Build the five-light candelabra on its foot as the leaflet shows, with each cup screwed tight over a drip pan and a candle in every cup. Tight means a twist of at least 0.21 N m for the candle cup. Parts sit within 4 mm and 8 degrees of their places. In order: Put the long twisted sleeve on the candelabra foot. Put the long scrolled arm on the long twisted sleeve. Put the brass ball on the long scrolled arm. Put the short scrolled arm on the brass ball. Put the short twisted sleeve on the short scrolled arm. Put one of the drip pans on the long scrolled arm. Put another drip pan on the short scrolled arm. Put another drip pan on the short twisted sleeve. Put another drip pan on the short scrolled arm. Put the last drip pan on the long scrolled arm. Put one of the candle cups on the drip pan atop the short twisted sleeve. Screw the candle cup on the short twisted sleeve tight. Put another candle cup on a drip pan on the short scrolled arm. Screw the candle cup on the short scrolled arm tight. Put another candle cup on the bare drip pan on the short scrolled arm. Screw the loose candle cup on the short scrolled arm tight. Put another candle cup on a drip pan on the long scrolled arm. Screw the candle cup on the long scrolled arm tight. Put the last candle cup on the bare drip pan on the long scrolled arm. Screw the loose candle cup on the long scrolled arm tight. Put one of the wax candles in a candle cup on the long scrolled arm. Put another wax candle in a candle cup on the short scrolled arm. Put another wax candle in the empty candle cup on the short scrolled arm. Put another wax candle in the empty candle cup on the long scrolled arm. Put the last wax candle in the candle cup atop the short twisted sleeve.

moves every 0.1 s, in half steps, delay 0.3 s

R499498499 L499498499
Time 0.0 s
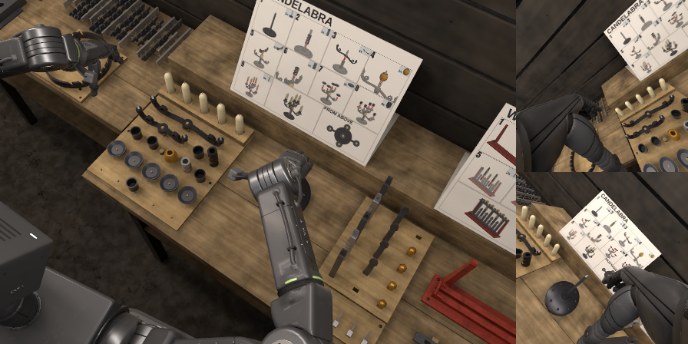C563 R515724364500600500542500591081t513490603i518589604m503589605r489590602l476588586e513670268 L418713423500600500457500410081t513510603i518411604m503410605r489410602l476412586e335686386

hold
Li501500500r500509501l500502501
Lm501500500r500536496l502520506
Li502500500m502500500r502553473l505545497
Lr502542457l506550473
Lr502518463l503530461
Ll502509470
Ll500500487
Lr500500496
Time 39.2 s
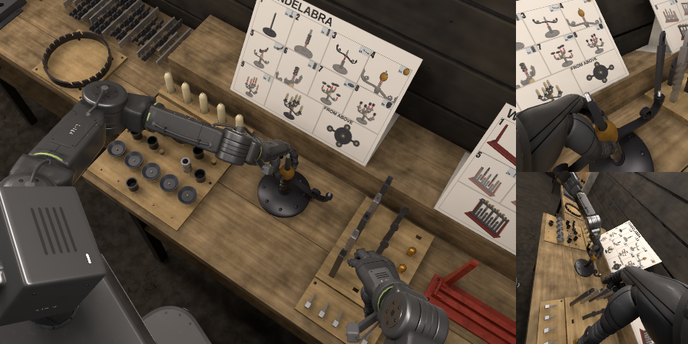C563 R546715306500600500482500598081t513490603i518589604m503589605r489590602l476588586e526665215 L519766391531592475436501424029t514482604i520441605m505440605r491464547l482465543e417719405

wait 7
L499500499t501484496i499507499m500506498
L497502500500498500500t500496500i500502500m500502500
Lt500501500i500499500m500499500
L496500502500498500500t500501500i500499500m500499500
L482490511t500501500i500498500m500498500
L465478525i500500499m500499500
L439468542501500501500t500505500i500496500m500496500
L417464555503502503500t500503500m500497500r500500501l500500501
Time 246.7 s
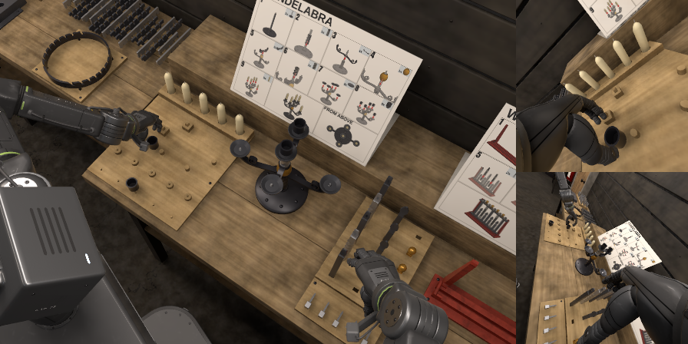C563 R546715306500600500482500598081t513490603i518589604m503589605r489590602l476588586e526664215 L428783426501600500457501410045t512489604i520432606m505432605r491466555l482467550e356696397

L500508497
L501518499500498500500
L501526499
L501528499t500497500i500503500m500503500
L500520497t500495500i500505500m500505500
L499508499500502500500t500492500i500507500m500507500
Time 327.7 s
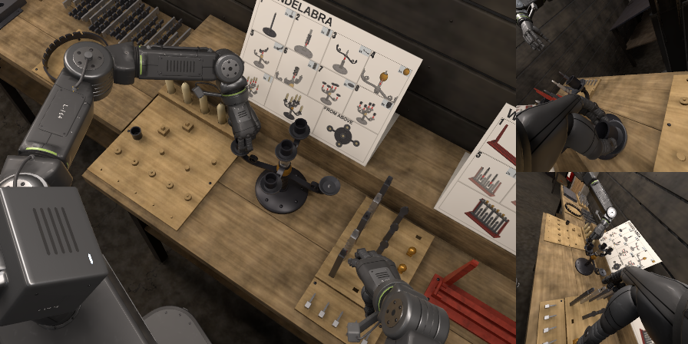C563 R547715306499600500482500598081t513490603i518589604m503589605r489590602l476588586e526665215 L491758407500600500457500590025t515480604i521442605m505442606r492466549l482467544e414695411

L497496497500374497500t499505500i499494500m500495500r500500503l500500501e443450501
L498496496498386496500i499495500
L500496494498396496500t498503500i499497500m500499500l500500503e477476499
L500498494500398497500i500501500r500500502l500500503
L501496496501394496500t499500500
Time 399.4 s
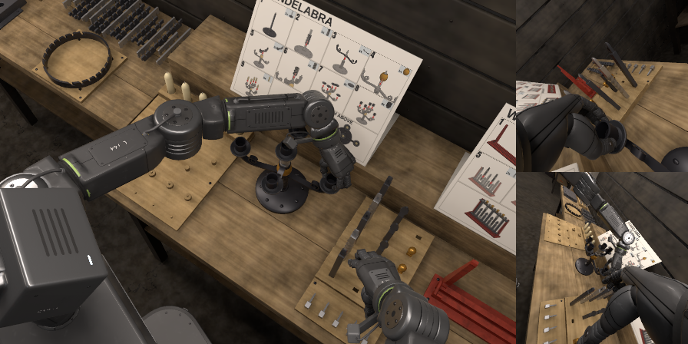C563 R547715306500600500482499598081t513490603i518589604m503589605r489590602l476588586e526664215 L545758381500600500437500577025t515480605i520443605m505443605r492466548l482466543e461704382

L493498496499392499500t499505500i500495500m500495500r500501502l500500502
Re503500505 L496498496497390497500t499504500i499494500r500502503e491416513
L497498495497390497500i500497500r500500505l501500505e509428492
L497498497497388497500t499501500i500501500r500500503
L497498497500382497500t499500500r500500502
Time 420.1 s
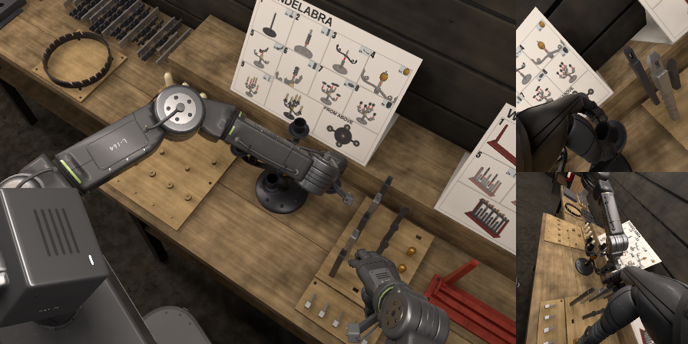C563 R547715306499600500482499598081t513490603i518589604m503589605r489590602l476588586e526665215 L545758381500600500446499416029t513482604i520440605m505440605r492466555l482467550e462690382

L494498498t500494499i499502499m500502499
L494498495t502481495i499507498m500507497r500500498l500500498
L494500495t503470489i498512496m500512494l501500498
L494498495t503471488i498515495m500514493r500500498l501500498
L494498495t503471488i498517494m499517493r500500498l501500498
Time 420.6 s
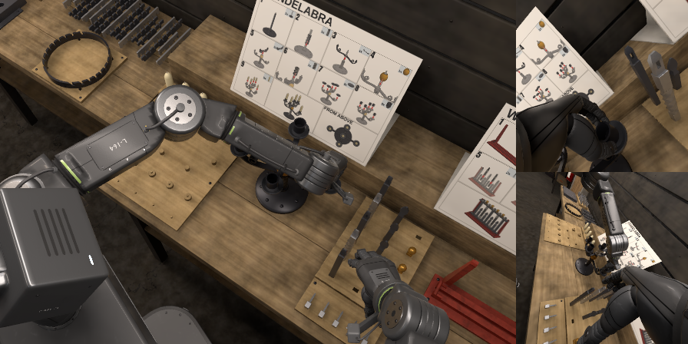C563 R547715306499600500482500598081t513490603i518589604m503589605r489590602l476588586e526665215 L545758381500600500446499416025t513480604i520443605m505443605r491466555l482467550e462690382

L494498495t503472489r500500498
Lr500500498l500500498
Li497516495r500500498l500500498
Lt502479493i498512496m500513495
L496498499t501493498i499504499m500505499r500500501l500500501
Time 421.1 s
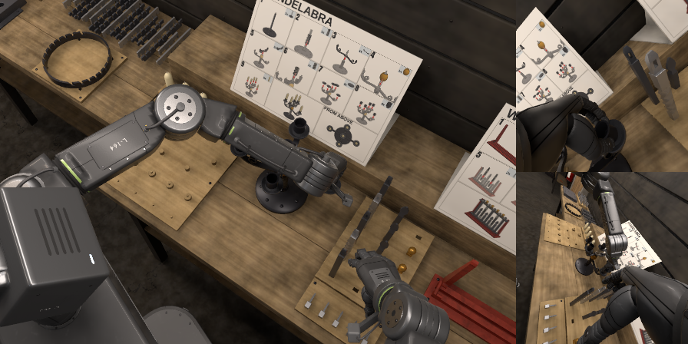C563 R547715306499600500482500598081t513490603i518589604m503589605r489590602l476588586e526665214 L544758380500600500446500416021t512477604i521443605m504443605r492466552l483467547e462690382

L496498502t500501500i501500500m500499500
L497498503t500501500i500499500
Lt500501500i500499500m500499500
L497500503t500502500i500498500m500498500
Lt500504500i500496500m500496500
L497498503i500497500m500497500
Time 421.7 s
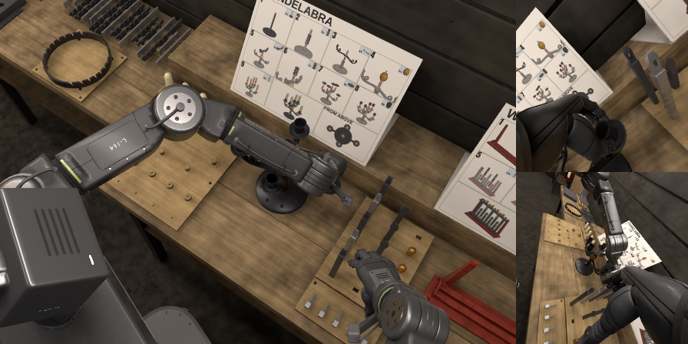C563 R547715306500600500482499598081t513490603i518589604m503589605r489590602l476588586e526665215 L544758380500600500446499416026t512480604i521441605m504441605r492466552l482467547e462690382

Lt500503500m500499500r500500501l500500501
Li499500500m501500500r500500502
Li499500500l500500501
Lr500500502l500500501
Lt500499501i500501500m500502500r500500502l500500502
Lt501492499i499504499m500504499r500500501
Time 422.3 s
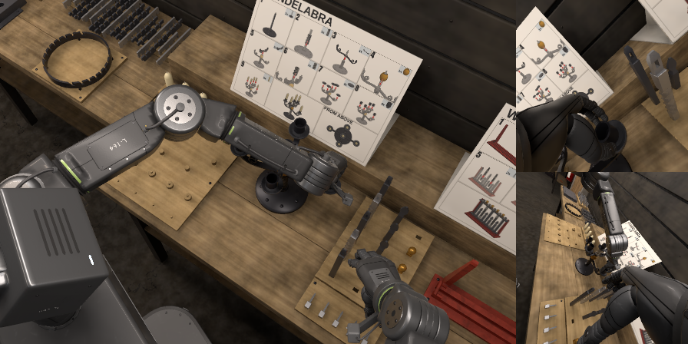C563 R547715306500600500482499598081t513490603i518589604m503589605r489590602l476588586e526665215 L545758381500600500446499416034t512484604i520438605m505437605r492466554l482467548e462690382

Lt500499500i500502500m500502500r500500501
Lt500496499i500502500m500502499
Lt501485497i499506499m500507498r500500499l501500499
Lt503474492i499512497m500512496r500500497l501500498
Lt502477492
L497498503t501487496i499505499m500505498r500500498l501500498
Lt502479493i498509498m500509497r500500498l500500498
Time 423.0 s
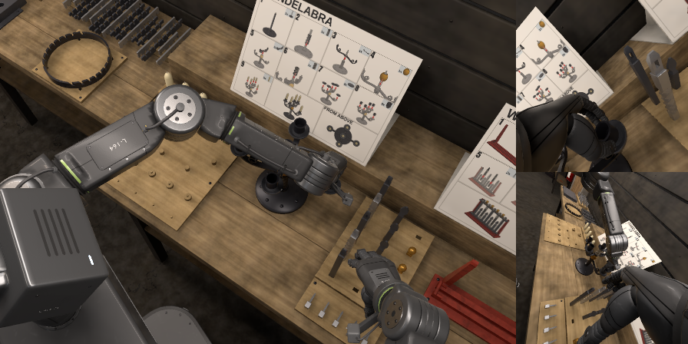C563 R547715306500600500482499598081t513490603i518589604m503589605r489590602l476588586e526665215 L544758381500600500446499416023t513478604i520443605m505443604r492466554l482467549e462690382

Lt503473489i498512496m500512495r500500498
L497500500t503470488i498515496m499515495r500500498l500500498
L496500499r500500498
Lr500500498l500499498
L496500496t503470487i499515495r500499498
L494500495t503471488
hold
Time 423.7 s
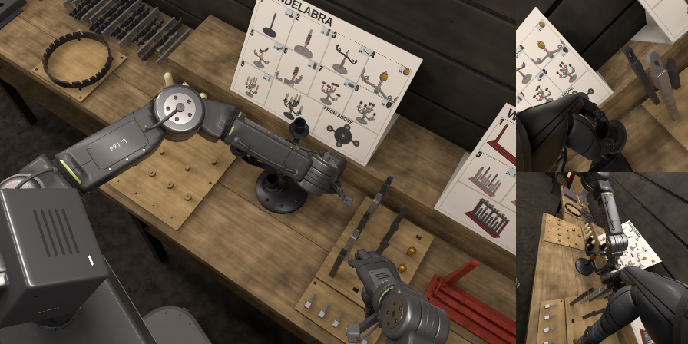C563 R547715306499600500482499598081t513490603i518589604m503589605r489590602l476588586e526665215 L545758381500600500446500416022t512478604i519443605m504443605r492466549l482466544e462690382

L494500495t503473489i498514495m501514494r500499499l500499499
hold
Lt503474490i497513496
hold
Lt501487496i499507498m500507497
L496500499t500499500i501501500m500501500
L496500502499498499500t500501500i501500500m500499500
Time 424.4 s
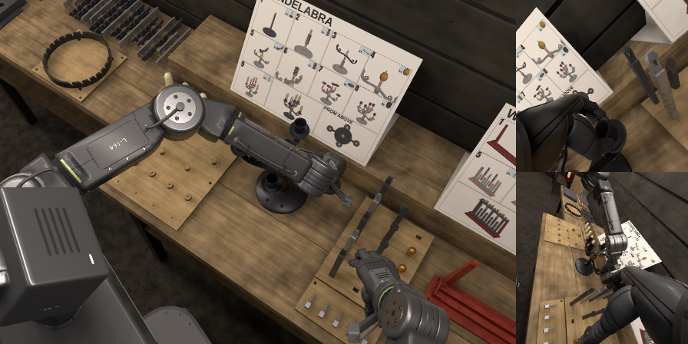C563 R547715306500600500482499598081t513490603i518589604m503589605r489590602l476588586e526665215 L544758380500600500446500416024t512478604i521442605m505442605r492465548l482465543e462690382

L497500503t500502500i500499500m500499500
L499500504t500502500i500498500m500498500
Lt500502500i500498500m500498500
Lt500503500i500497500m500497500
Lt500503500i500498500m500499500
Lt500502500i500499500
Li499500500r500501503l500501503
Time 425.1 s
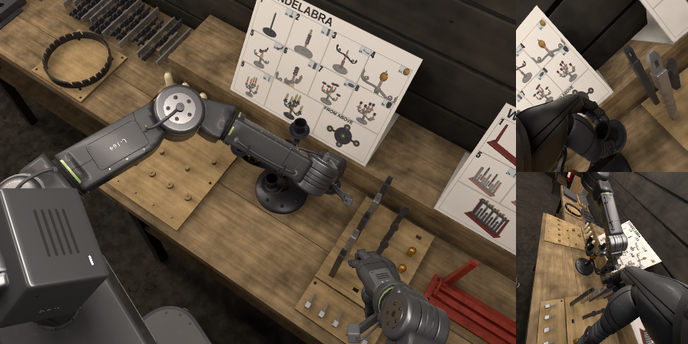C563 R547715306499600500482499598081t513490603i518589604m503589605r489590602l476588586e526665215 L544758381500600499447499415030t512482604i521439605m505438605r492465548l482465543e462690382

L497484500500502500500t500505500i499496500m500495500
L496462502500506500500r500501506l500501505e496478504
L491436516501514501500e478458518
L481414539503526500500i500498500m500499500l501501503e461448538
L470410567504536501500r500500502e441450555
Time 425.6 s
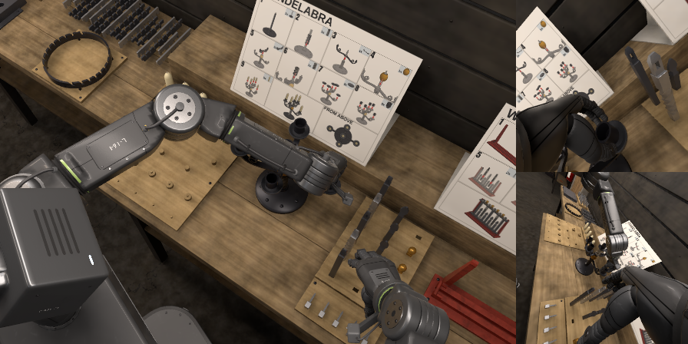C563 R547715306499600500482499598081t513490603i518589604m503589605r489590602l476588586e526665215 L545756381500600499446499416039t512487604i520435605m505434605r492466551l482466546e461689382

L459420592504542501500e424460564
L448438607503544503500l500500501e415474566
L439458614503544503500e410490565
L430472615504544501500e406498561
L420486611504544501500
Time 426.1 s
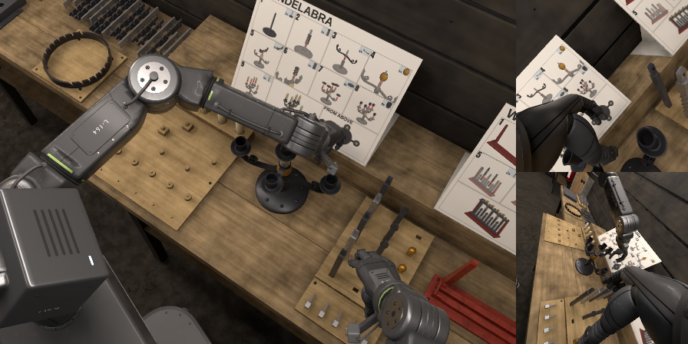C563 R547715306499600500482499598081t513490603i518589604m503589605r489590602l476588586e526665215 L538739396499600502426501433042t512488604i520433605m505433605r492466555l482467550e448679394

L408498603504544501500
L398508594504542501500
L392522583504542501500
L389536570504544501500e397534529
L390550560503544503500e405536520
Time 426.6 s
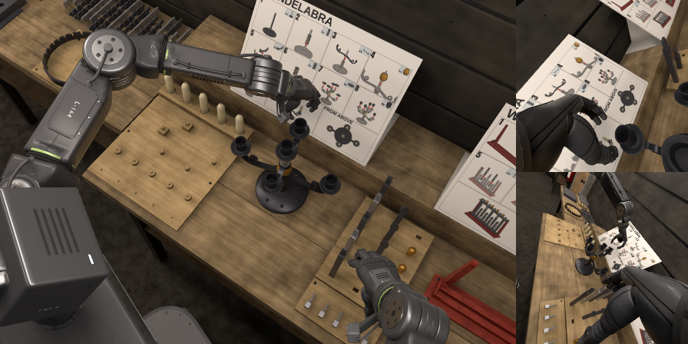C563 R547715306499600500482499598081t513490603i518589604m503589605r489590602l476588586e526665214 L519737421500600506407502464042t512488604i520433605m505433605r492466555l482467550e425680407

L391564550503544503500e416540514
L400580540503544503500
L414598531504544501500
L438604522504536501500
L458600514504522501500
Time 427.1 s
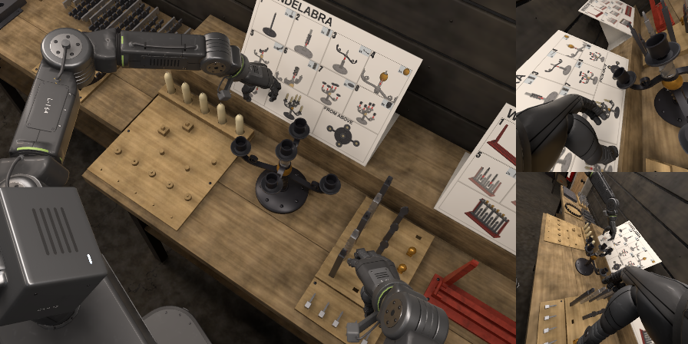C563 R546715306500600500482499598081t513490603i518589604m503589605r489590602l476588586e526665215 L498748433501600508400501493042t512488604i520433605m505433605r492466555l482467550e404689412

L478576507501510501500
L490544502
hold
hold
hold
